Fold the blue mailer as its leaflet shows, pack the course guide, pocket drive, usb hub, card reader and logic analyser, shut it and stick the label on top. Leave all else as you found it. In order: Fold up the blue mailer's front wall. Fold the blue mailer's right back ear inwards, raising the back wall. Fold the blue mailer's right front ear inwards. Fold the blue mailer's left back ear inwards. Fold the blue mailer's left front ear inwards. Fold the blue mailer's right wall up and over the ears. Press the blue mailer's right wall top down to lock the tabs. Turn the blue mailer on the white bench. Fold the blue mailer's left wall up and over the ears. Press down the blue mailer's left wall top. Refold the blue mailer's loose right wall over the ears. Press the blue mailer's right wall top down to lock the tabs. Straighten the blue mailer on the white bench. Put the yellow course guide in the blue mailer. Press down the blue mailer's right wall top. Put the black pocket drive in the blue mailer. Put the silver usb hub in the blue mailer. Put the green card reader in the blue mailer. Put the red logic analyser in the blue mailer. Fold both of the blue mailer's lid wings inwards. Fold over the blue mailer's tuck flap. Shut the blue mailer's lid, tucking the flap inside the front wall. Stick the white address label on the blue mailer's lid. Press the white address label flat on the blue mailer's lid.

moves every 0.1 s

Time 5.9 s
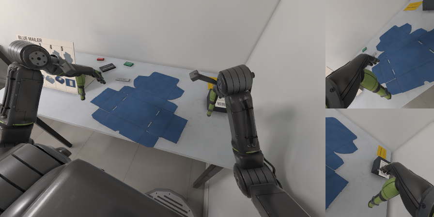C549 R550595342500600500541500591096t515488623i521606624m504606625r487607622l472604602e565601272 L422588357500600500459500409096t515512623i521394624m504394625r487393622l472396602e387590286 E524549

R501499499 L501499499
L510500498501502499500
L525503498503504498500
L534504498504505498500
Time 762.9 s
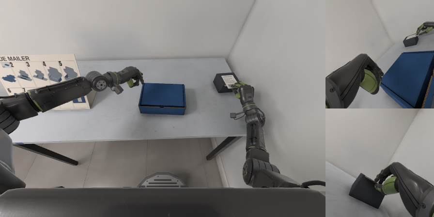C554 R604633385491544590496410543001t515538625i524554626m506554625r490540566l479539559e580617266 L470613373542587527446548431000t521455580i517452624m506457575r490460566l477462560e386567290 E500555

Rt500510498i499494499m500500499r500500499l500500499
Rt501515496i499492498m500497498r500500497l500500497
Rt501517494i498490496m500494496
Rt501515495r500500497l501500497
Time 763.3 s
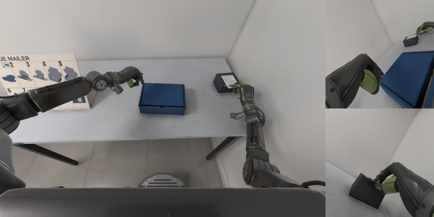C554 R604633385491544590496410543000t515541624i525553626m506554625r490540563l479539557e580617266 L470613373542587527446548431000t521455580i517452624m506457575r490460566l477462560e386567290 E500555

R500499499m499494497r500500497
R500498499m499495498l501501498
R500496499r500500497l500500498
R500493498i496490496l500500498
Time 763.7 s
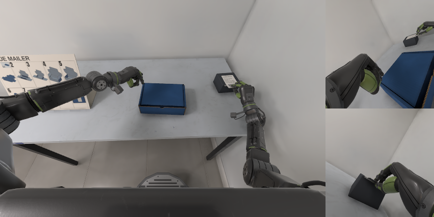C554 R604632384491544590496410543000t515541624i525553626m506553624r490540560l479540554e581617266 L470614373542587527446548431000t521455580i517452624m506457575r490460566l477462560e386567290 E500555

R500491498r500501497l500500498
R500490498e500501498
R500488497
R499488497r500501499l500501499
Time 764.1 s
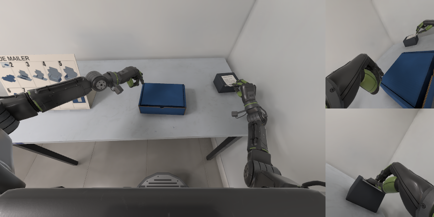C554 R604628384491544589496410544000t515542624i523552626m506554625r490541558l479540552e581617264 L470613373542587527446548431000t521455580i517452624m506457575r490460566l477462560e386567289 E500555

R500488497
R500488497
R500486497r499501499l500501499
R500486497
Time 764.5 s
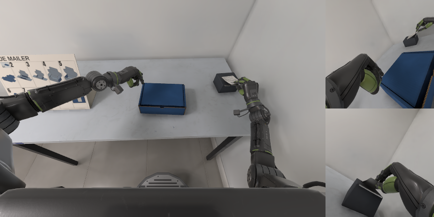C554 R604624383491544589496410544000t515542624i523552626m506554625r490542557l478541551e583617261 L470613373542587527446548431000t521455580i517452624m506457575r490460566l477462560e386567290 E500555

R500485497
R500485496
R500488497
R500494498
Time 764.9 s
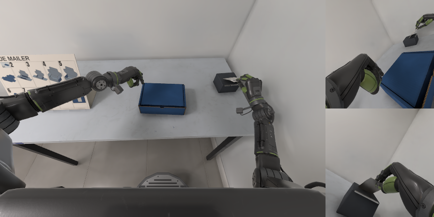C554 R604618382491544589496410544000t515542624i523552626m506554625r490542556l478542551e586617259 L470613373542587527446548431000t521455580i517452624m506457575r490460566l477462560e386567290 E500555

hold
hold
hold
R499498499e507497498
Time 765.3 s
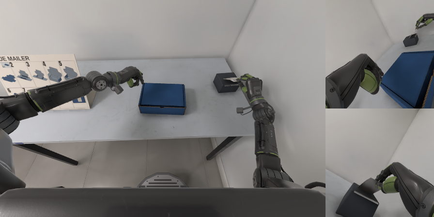C554 R604618382491544589496410544000t515542624i523552626m506554625r490542556l478542551e586617259 L470613373542587527446548431000t521455580i517452624m506457575r490460566l477462560e386567290 E500555

Re515493495
Re518491495
Re517491496
Re516491497
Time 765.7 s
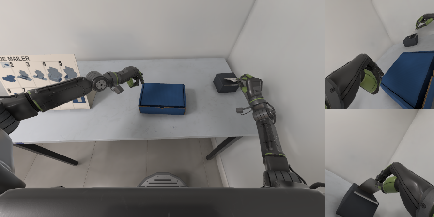C554 R604618382491544589496410544000t515542624i523552626m506554625r490542556l478542551e593614257 L470613373542587527446548431000t521455580i517452624m506457575r490460566l477462560e386567290 E500555

Re515491498
Re513491499
Re513491499
Re513490500
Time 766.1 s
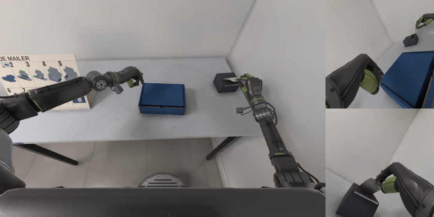C554 R604618382491544589496410544000t515542624i523552626m506554625r490542556l478542551e599610256 L470613373542587527446548431000t521455580i517452624m506457575r490460566l477462560e386567290 E500555

Re512490500
Re512489501
Rt502512495i499492497m500494497r500501499e512489501
Re512488502
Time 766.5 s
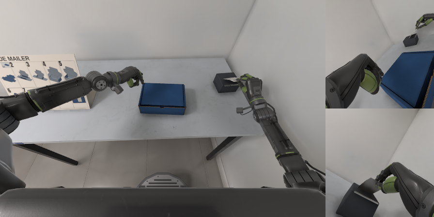C554 R604618382491544589496410544000t515542624i524552626m506554625r490543556l478542551e604605256 L470613373542587527446548431000t521455580i517452624m506457575r490460566l477462560e386567290 E500555

Re512488503
Re512486503
Re513486504
Re513484505
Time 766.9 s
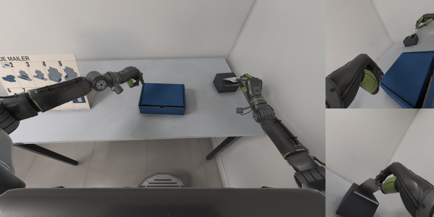C554 R604618382491544590496410543000t515542624i525551625m507553625r490543556l478542551e610600257 L470613373542587527446548431000t521455580i517452624m506457575r490460566l477462560e386567290 E500555

Re512484506
R499497499e511483506
R497488494501502500500
R493475490502504500500e504500486
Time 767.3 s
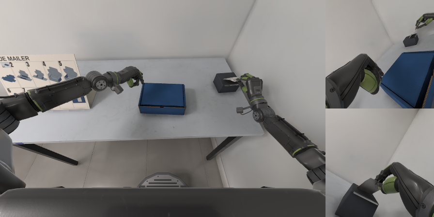C554 R603616382492543590496410543000t515542624i525551625m507553625r490543556l478542551e614594257 L470613373542587527446548431000t521455580i517452624m506457575r490460566l477462560e386567290 E500555

R483478489502504500500
R472487491502502500500
R464496493502501500500
R462497494502502500500
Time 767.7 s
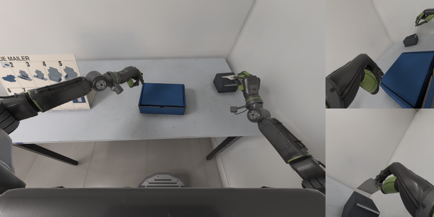C554 R593610378496541591498409541000t515542624i525551625m507553624r490543556l478542551e610601251 L470613373542587527446548431000t521455580i517452624m506457575r490460566l477462560e386567290 E500555

R463497494
R464496494501501500500
R464495494502501500500e465526496
R463496493e461525496
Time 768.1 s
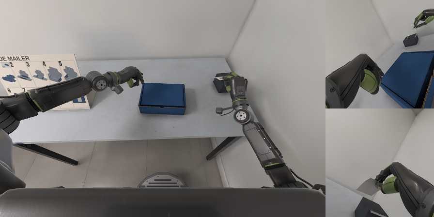C554 R578609376498539592499408539000t515542624i525551625m507553624r490543556l478542551e595614248 L470613373542587527446548431000t521455580i517452624m506457575r490460566l477462560e386567290 E500555

R463496494501502499500e457523497
R462497495e454521498
R462497495501501500500e453518498
R464496495502501500500
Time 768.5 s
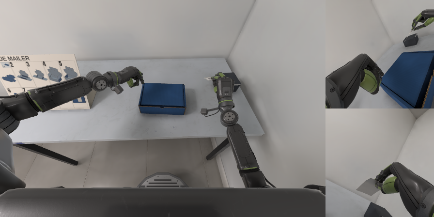C554 R562608374500538592500408538000t515542624i525551625m507553625r490543556l478542551e576623246 L470613373542587527446548431000t521455580i517452624m506457575r490460566l477462560e386567290 E500555

R464497493e477506498
R465499491501501500500e493501499
R466501489501501500500e496501498
R466502488501501500500e497501500
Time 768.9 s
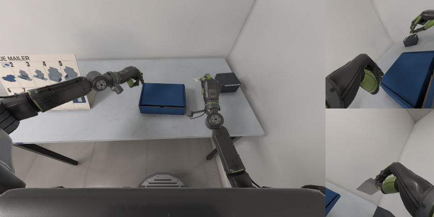C554 R547608371501537593500407537000t515542624i525551625m507553624r490543556l478542551e569625245 L470613373542587527446548431000t521455580i517452624m506457575r490460566l477462560e386567290 E500555

R464502488501501500500e494501501
R464500489501501500500e495500504
R464500490501501500500e497500508
R464500490e498499511
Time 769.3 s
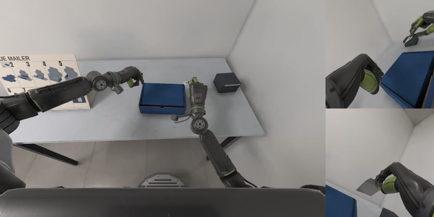C554 R532609366503535594501406535000t515542624i525551625m507553624r490543556l478542551e567626247 L470613373542587527446548431000t521455580i517452624m506457575r490460566l477462560e386567290 E500555

R464501490501501500500e497499514
R464501490e496498515
R465504491e489500512
R466505493500500500500
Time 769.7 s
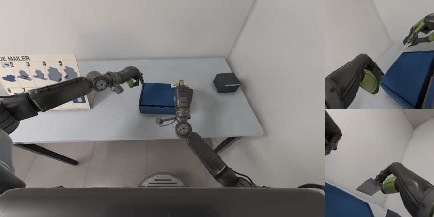C554 R516610362504534594501406534000t515542624i525551625m507553624r490543556l478542551e565625252 L470613373542587527446548431000t521455580i517452624m506457575r490460566l477462560e386567290 E500555

R466508496
R467510497
R478507498i498494498m499493497
hold
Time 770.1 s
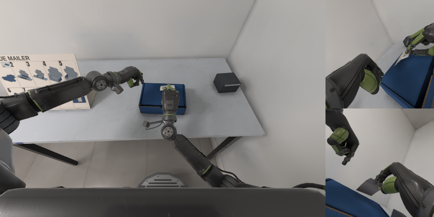C554 R503614361505534594501406534000t515542624i525551626m506553624r490543556l478542551e555626253 L470613373542587527446548431000t521455580i517452624m506457575r490460566l477462560e387567290 E500555

hold
R502499499
hold
hold
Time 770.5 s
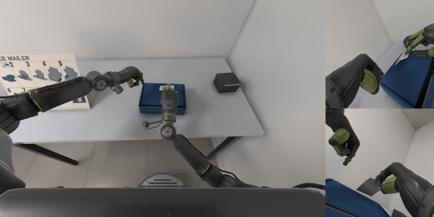C554 R503614361504535594501406535000t515541624i525551626m506553625r490543556l478542551e555626253 L470613373542587527446548431000t521455580i517452624m506457575r490460566l477462560e386567290 E500555

R499502501500503503500 L511501503500501502500
R498504503501506506500 L522503507499502503500
R499505503 L528504510499503503500
R501507501 L527504510499503504500
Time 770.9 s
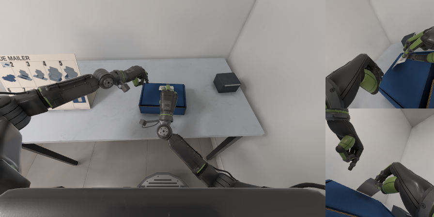C554 R502616363507534594508406534000t515541624i525551626m506553625r490543556l478542551e551625255 L478615376540588525443545432000t521455580i517452624m506457575r490460566l477462560e393569295 E500555

R501507499498500500500 L527504509499503504500
R500506497497500501500 L526504509499502504500
R500504496497500501500 L525505507499502503500
R500504496496500500500e500500498 L525506505500502503500
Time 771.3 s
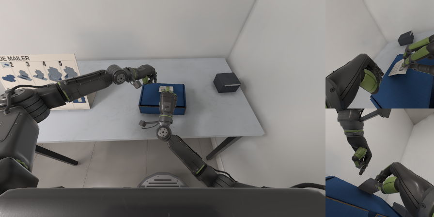C554 R502619362507537593509407537000t515541624i525551626m506553625r490543556l478542551e550626253 L488618380536591522438541433000t521455580i517452624m506457575r490460566l477462560e402570302 E500555

R501505496496500500500 L525509502
R501505497496500500500 L524511499
R501505497495500500500 L524512497
R500503497496500500500 L522509497
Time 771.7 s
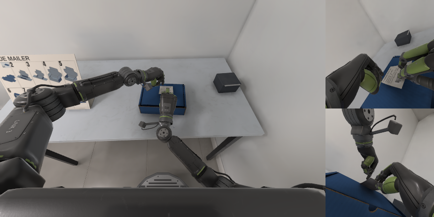C554 R502622361507543590508410543000t515541624i525551626m506553625r490543556l478542551e550626252 L498623381535591521436540434000t521455580i517452624m506457575r490460566l477462560e410573305 E500555

R500502497 L515505498
R501500498499500500500
hold
L500499498
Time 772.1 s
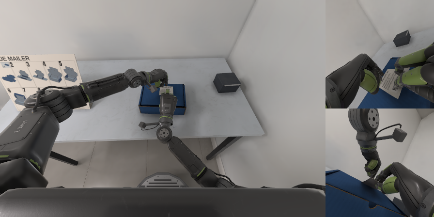C554 R502623360507546589508411545000t515541624i525551626m506553625r490543556l478542551e550626251 L502624381535591522436540434000t521455580i517452624m506457575r490460566l477462560e413575306 E500555

hold
Rt503513495i497493497
hold
hold
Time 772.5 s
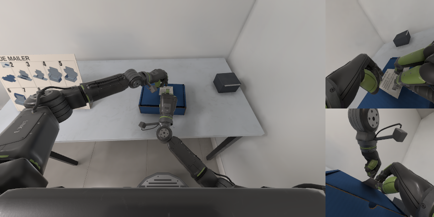C554 R502623360507546589508411545000t515541624i524551626m506553625r490543556l478542551e550626251 L502625380535591522436540434000t521455580i517452624m506457575r490460566l477462560e413575306 E500555

L501504498499503499500
L501508500500505499500
L500508503501505499500e507498504
L501508501500505499500e507505501
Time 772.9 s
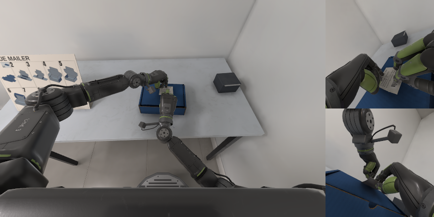C554 R502623360507546589508411545000t515541624i524551626m506553625r490543556l478542551e550626251 L502628381537591519433541437000t521455580i517452624m506457575r490460566l477462560e414574307 E500555

L501506500
R500499499 L501505499
L501503499
L501503498i499497501
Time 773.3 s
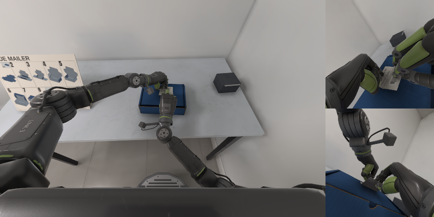C554 R502623360507546589508411545000t515541624i524551626m506553625r490543556l478542551e550626251 L502630381538591518432541439000t521455580i517452624m506457575r490460566l477462560e416576307 E500555

L500503498500501500500
hold
hold
hold
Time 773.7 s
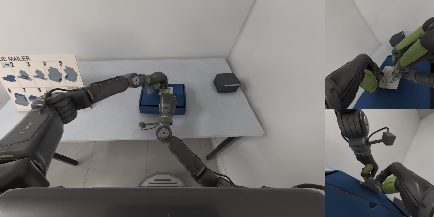C554 R502623361507545589508411545000t515541624i524551626m506553625r490543556l478542551e550626251 L502630381539590518432542440000t521455580i517452624m506457575r490460566l477462560e416578307 E500555

Rt501507498i499497499m500497498 Li500498501
Rt500499500i500499500m500499500
Rt500498500i500502500m500502500 Li500500499
Rt500496500i500504500m500504500 Li500502499
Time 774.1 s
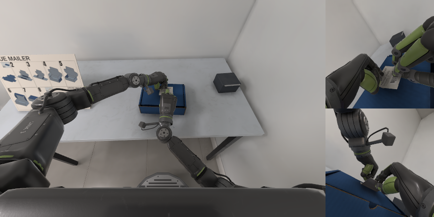C554 R502623361507545589508411545000t515540624i524551626m506553625r490543556l478542551e550626251 L502630382539590518432542440000t521455580i517451625m506457575r490460566l477462560e416578307 E500555

Rt500490500i500513500m500511500r500499502l500499501 Li500501500
Rt500487500i500513500m500510501r501497503l501497503 Li499497501
Rt500487500r500498506l500499504 Li500500499
Rt501491499m500503500r500499504l501499503 Li500502499
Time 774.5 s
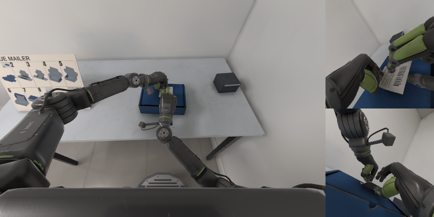C554 R502623361507545589508411545023t514527624i524565626m506564625r490540559l478540554e550626251 L502630382539590518432542440000t521455580i517451624m506457575r490460566l477462560e416578307 E500555

Rl500501504 Li500498501
Rr500500502l501499504 Li501504499
Rt501500500r500500502l500499504 Li500501499
Rt501502501r500500502 Li500503499
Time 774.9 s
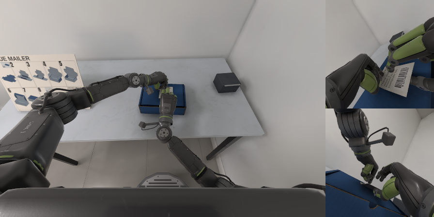C554 R502623361507545589508411545028t515522624i524566626m506565625r490540563l479539558e550626251 L502630382539590518432542440000t521455580i517452624m506457575r490460566l477462560e416578306 E500555

R500499495t501503501r500500502l500500501
R500499488t501504501r500500502 Li501506498
R500498483t501504500r500500502 Li501506497
R500498481t500504500 Li501504498
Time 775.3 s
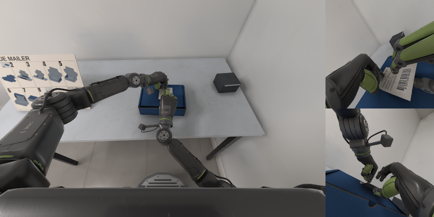C554 R501623357507545589508411545025t516525625i524566626m506565625r490540565l478539559e550627248 L502630381539590518432542440000t521455580i518459622m506457575r490460566l477462560e416577306 E500555

R500498484t499503499
Rt499503499
R500499496
hold
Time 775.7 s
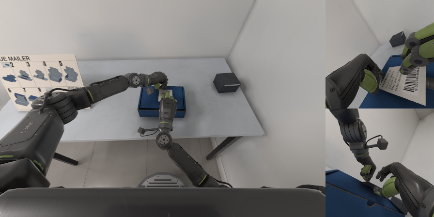C554 R501622353507545589508411545022t516529624i524566626m506565625r490540566l478539559e551627246 L502630382539590518432542440000t521455580i519460621m506457575r490460566l477462560e416578307 E500555

hold
Rt499500500
R501499500
R502499500
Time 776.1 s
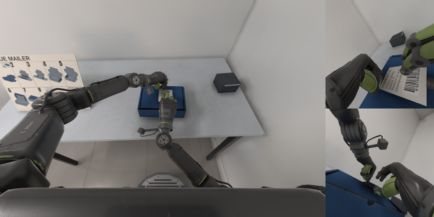C554 R501622353507545589508411545022t515529624i524566626m506565625r490540566l478539559e551627246 L502630382539590518432541440000t521455580i519461621m506457575r490460566l477462560e416578307 E500555

Rt500499500 Li499499501
R501500500
hold
Li500499500
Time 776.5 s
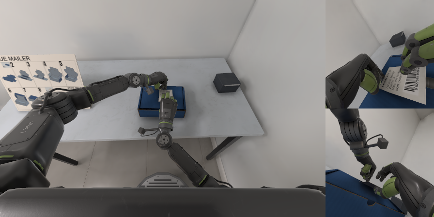C554 R501623354507545589508411545023t515528624i524566626m506565625r490540566l478539559e551627246 L502630382539590518432541440000t521456580i519461621m506457575r490460566l477462560e416578307 E500555

hold
Li499498501
L500500498i499496502
L500494498
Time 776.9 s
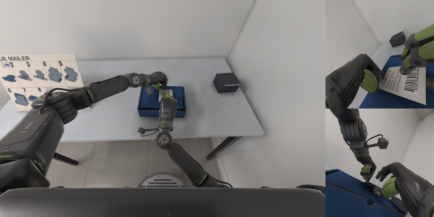C554 R501623354507545589508411545023t515528624i524566626m506565625r490540566l478539559e551627246 L502630381539590518432541440000t521456580i519460621m506457575r490460566l477462560e416577307 E500555

L501490496500502500500
L500489492500506500500i499496502
L499492487500510501500
R500500499 L498494486500512500500i499496501
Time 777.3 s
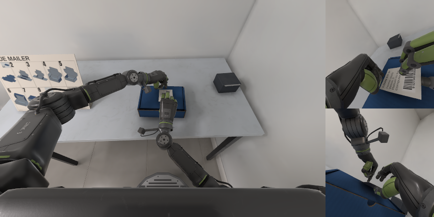C554 R501623353507546589508411545023t515528624i524566626m506565625r490540566l478539559e551627245 L501627378539591515427541445000t521456580i518454624m506457575r490460566l477462560e414578305 E500555

R500501500 L499494486501512499500
R501501501t501499501 L499495486500511500500
R501502500 L500495487500511500500i500502500
R501502500 L500498488500512500500
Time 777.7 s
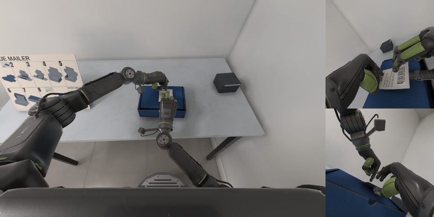C554 R501624354507545589508411545024t515527625i524566626m506565625r490540566l478539559e551627246 L501625373542590508419541459000t521455580i517452624m506457575r490460566l477462560e413581304 E500555

R501502500 L500501488500512500500i500502500e505503501
R501501501 L501502488500512500500i500499501
R501501501 L500501491500510500500
Rt499501499 L501500494
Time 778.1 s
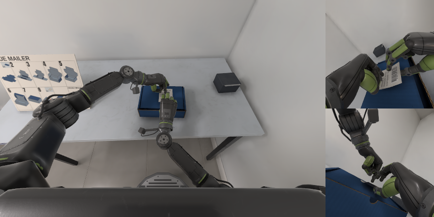C554 R502625354507545589508411545024t516527625i524566626m506565625r490540566l478539559e551627246 L501626368543590501413541473000t521455580i518453624m506457575r490460566l477462560e415582304 E500555

hold
hold
hold
hold
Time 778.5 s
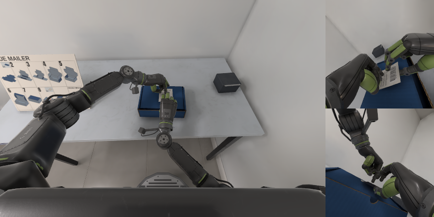C554 R502625354507545589508411545023t515528624i524566626m506565625r490540566l478539559e551627246 L501626368543590501413541474000t521455580i517452624m506457575r490460566l477462560e415582304 E500555

hold
R500499498
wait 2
R501498498
hold
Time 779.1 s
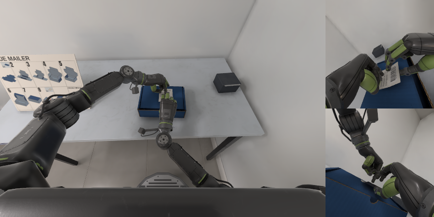C554 R501625354507545589508411545023t515528624i524566626m506565625r490540566l478539559e551627246 L501626368543590501413541474000t521455580i517452624m506457575r490460566l477462560e415582304 E500555

R501499499
L500500499
L501505500
L501510500
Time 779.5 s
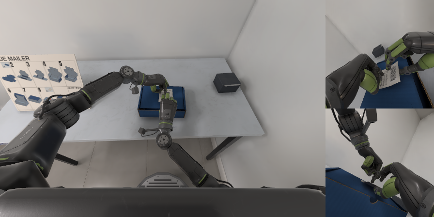C554 R501625354507546589508411545023t515528624i524566626m506565625r490540566l478539559e551627246 L501627368543590501413541474000t521455580i517452624m506457575r490460566l477462560e415583304 E500555

L501509499
L501505499
L501503499
L500503499
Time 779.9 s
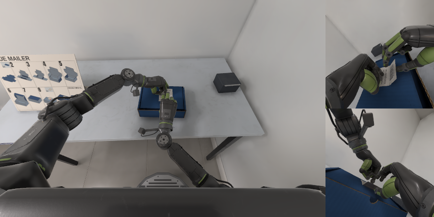C554 R501625354507546589508411545023t515528624i524566626m506565625r490540566l478539559e551627246 L501630368543590501413541474000t521455580i517452624m506457575r490460566l477462560e417585303 E500555

L500503499500500501500i500502500
L500503499
Li500501500
L500503499i500499500
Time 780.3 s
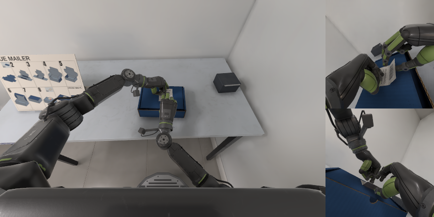C554 R501625354507545589508411545023t515528624i524566626m506565625r490540566l478539559e551627246 L501630368543590501413541474000t521456580i517453624m506457575r490460566l477462560e417585304 E500555

hold
hold
hold
Li500501500
hold
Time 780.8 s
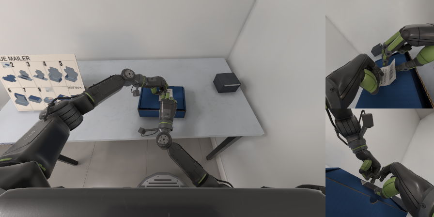C554 R501625354507545589508411545023t515528624i524566626m506565625r490540566l478539559e551627247 L501630368543590501413541474000t521455580i517452624m506457575r490460566l477462560e417585304 E500555

hold
Li499500500
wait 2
R501499498
R501499497 Li499499500
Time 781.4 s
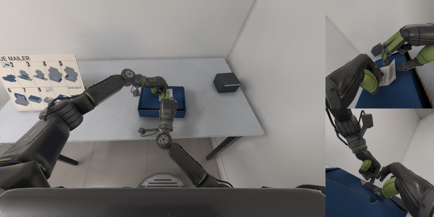C554 R502625354507546589508411545023t515528624i524566626m506565625r490540566l478539559e551627246 L501630368543590501413541474000t521456580i517453624m506457575r490460566l477462560e417585304 E500555

R501499496
R500499495
R500499495 Li499498501
R501499496
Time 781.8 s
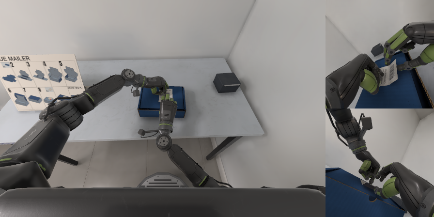C554 R501625353507545589508411545023t515528624i524566626m506565625r490540566l478539559e551627245 L501630368543590501413541474000t521456580i517453624m506457575r490460566l477462560e417585304 E500555

R501499498
hold
hold
hold
Li499500500
